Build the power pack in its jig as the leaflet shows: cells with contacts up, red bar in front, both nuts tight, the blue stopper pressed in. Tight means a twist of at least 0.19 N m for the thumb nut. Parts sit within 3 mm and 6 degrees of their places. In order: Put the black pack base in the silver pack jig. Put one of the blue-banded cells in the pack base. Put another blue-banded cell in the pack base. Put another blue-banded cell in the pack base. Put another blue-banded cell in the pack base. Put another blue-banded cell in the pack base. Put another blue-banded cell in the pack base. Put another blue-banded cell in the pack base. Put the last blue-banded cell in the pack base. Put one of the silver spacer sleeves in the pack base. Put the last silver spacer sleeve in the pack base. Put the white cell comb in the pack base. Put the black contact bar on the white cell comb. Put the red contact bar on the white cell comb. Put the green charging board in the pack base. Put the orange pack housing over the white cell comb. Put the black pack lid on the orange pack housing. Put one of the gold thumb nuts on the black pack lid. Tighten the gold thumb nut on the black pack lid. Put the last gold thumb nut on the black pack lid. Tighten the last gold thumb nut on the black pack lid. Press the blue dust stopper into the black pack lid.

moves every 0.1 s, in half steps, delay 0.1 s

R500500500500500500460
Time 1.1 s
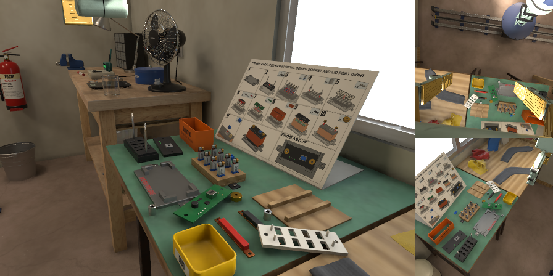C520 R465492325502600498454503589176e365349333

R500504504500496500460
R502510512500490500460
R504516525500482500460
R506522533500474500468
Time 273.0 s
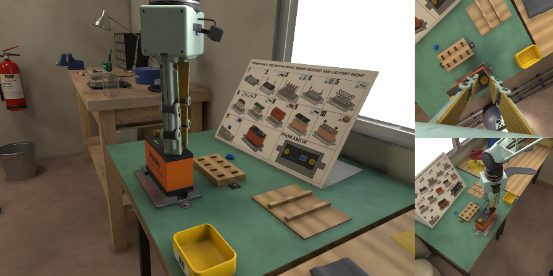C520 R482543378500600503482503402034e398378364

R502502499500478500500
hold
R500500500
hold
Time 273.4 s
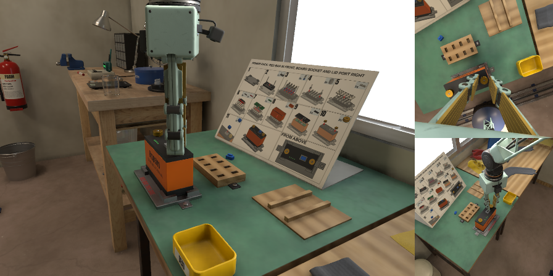C520 R483544378499600503496503400034e398379364

R500500500500502500483
hold
hold
hold
hold
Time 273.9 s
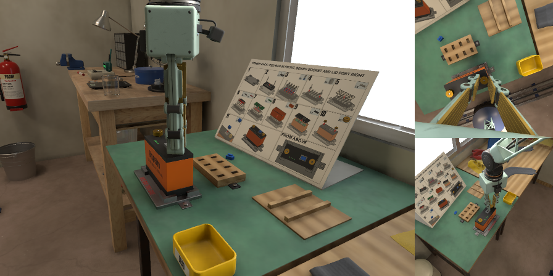C520 R483544378499600503495503400024e398379364

hold
hold
R500500500500500500490
hold
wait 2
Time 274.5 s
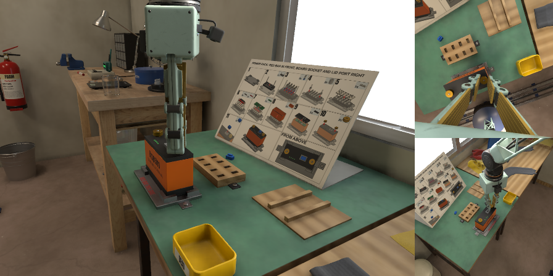C520 R483544378499600503495503400023e398379364

hold
R500500500500512500500
R500500500500528500500
R500500500500544500500
R500500500500556500500
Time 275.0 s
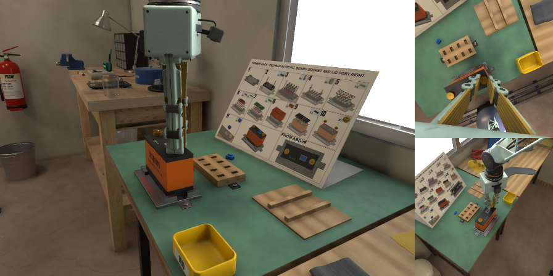C520 R482544378500600503485503401023e398379364

R500500500500570500500
R500500500500578500500
R500498500500582500500
R500498500500582500500
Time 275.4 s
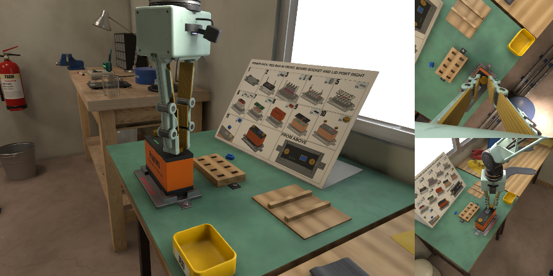C520 R482544378501600503440503420023e398379364

R500498500500582500500
R500498500500582500500
R500500500500582500500
R500500500500582500500
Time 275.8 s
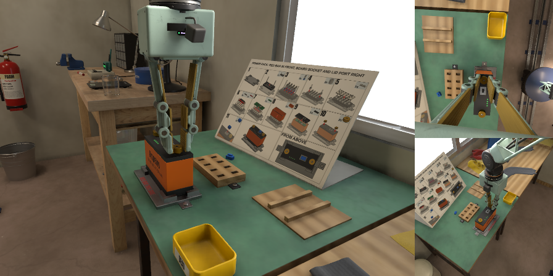C520 R481544379502600501405503469023e398379364

R500498500500582500500
R500498500500582500500
R499498498500584500500
R500498500500584500500
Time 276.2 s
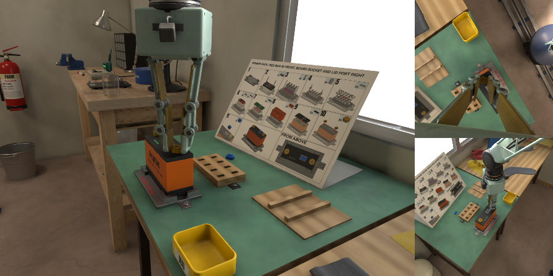C520 R481544380503600500405503530023e399379364

R500498500500582500500
R500498500500582500500
R500498500500582500500
R498498501500582500500
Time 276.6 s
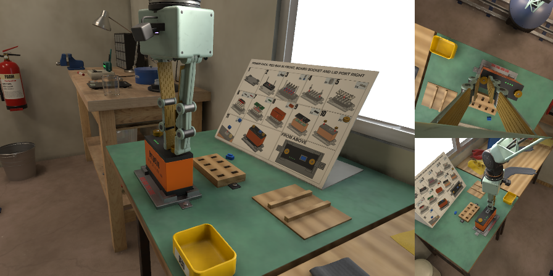C520 R481544381502600498440503580023e398379364

R501498502500582500500
R501498502500582500500
R501500502500582500500
R498498501500584500500
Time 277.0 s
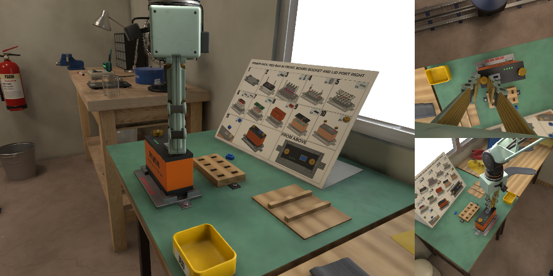C520 R482544381501600497496503600023e398378364

R498498501500582500500
R500500500500582500500
R500500500501582502500
R500500500501582502500
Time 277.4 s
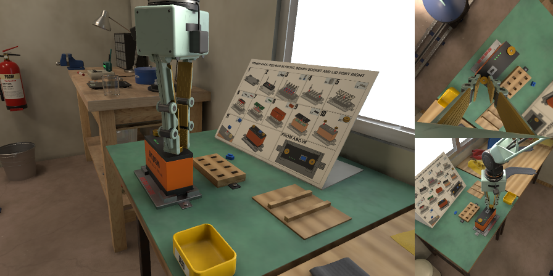C520 R483544381499600497555503583023e398378364

R498498501500582500500
R498498501500584500500
R498498501500584500500
R500500500501582502500
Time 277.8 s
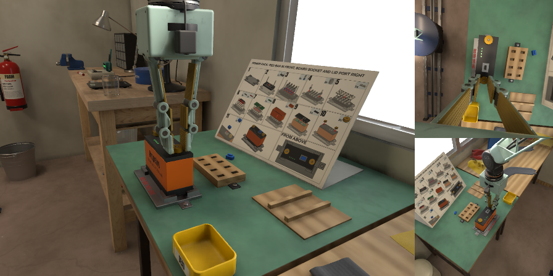C520 R484544381498600498593503536023e398378364

R500500500501582502500
R500498500500582500500
R498498501500584500500
R500498500500582500500
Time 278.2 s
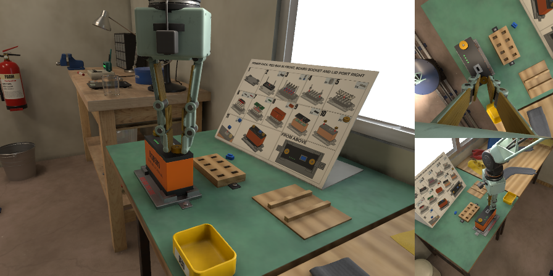C520 R484544380497600500597503475023e398379364

R500498500503582501500
R500498500502576499500
R500498500500568500500
R500498500500556500500
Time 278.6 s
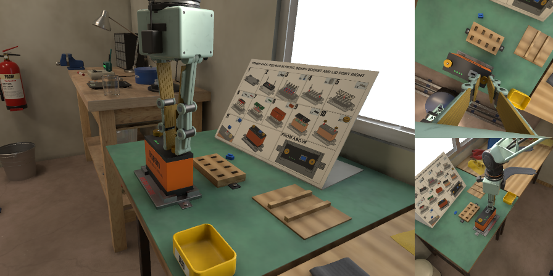C520 R484544379498600502566503425023e398378364

R500498500500542500500
R498498501500526500500
hold
hold
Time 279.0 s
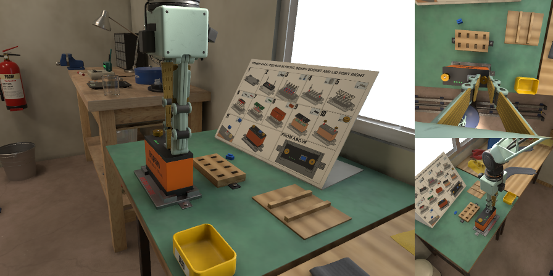C520 R483544378498600502539503408023e398378364

hold
hold
R500498500500500500514
R500498500500500500510
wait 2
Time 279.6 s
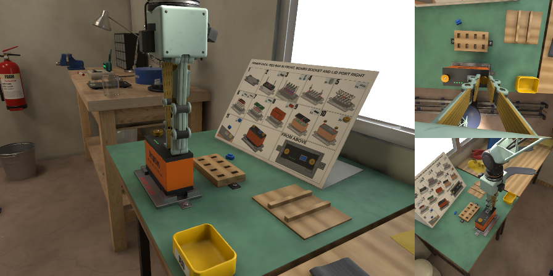C520 R483544378498600502538503408027e398378364

hold
hold
R500500500500486500500
R500500500500472500500
R500500500500456500500
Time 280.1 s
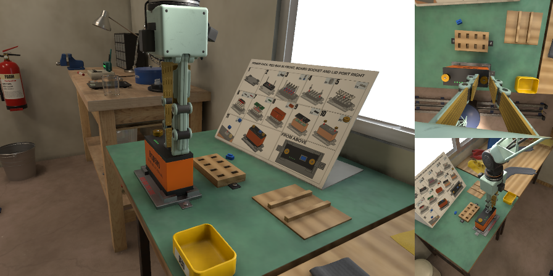C520 R483543379498600502541503409034e398378364

R500500500500442500500
R500500500500430500500
R501500497500422500500
R501500497500418500500
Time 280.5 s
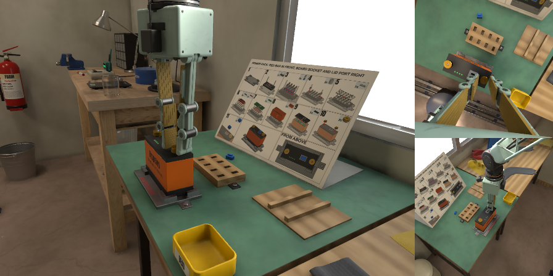C520 R484543379498600501574503433034e398378364

R500500500500416500500
R499500503500418500500
R501500502500418500500
R500500500500418500500
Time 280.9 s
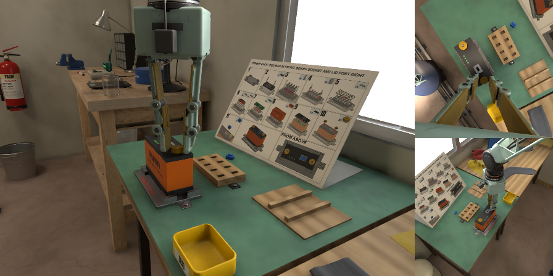C520 R484543380497600500599503488034e398378364

R499500498500416500500
R499498498500416500500
R500500500498418501500
R501500502498418501500
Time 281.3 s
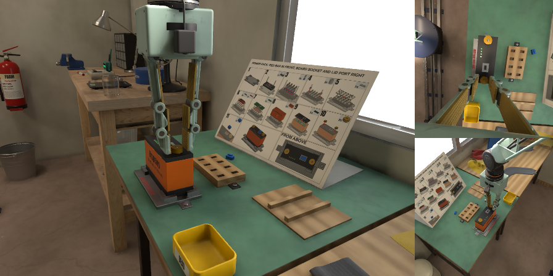C520 R483543381498600498587503549034e398378364

R501502502500416500500
R500500500500416500500
R500500500500418500500
R500500500500418500500
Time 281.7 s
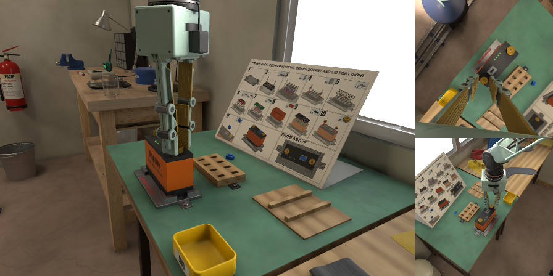C520 R483543381500600497543503590034e398378364

R499500498500418500500
R500500500500418500500
R501500502500418500500
R500500500500416500500
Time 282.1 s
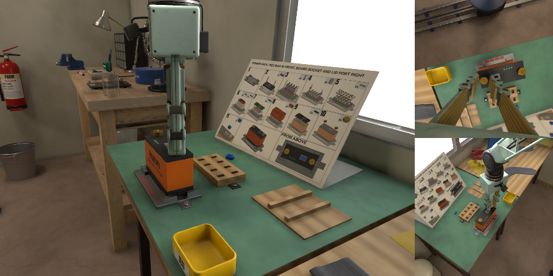C520 R482543381501600497483503599034e398378364

R500500500500416500500
R500500500500418500500
R500500500500418500500
R500500500500418500500
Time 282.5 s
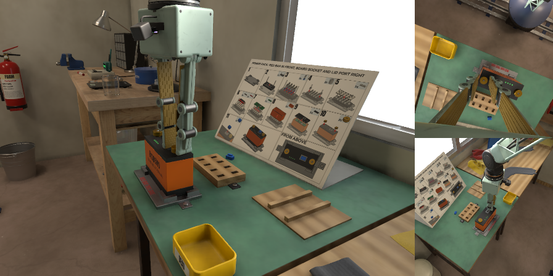C520 R481543381503600499429503570034e398378364

R500500500500418500500
R500500500500416500500
R500500500500416500500
R500500500500418500500
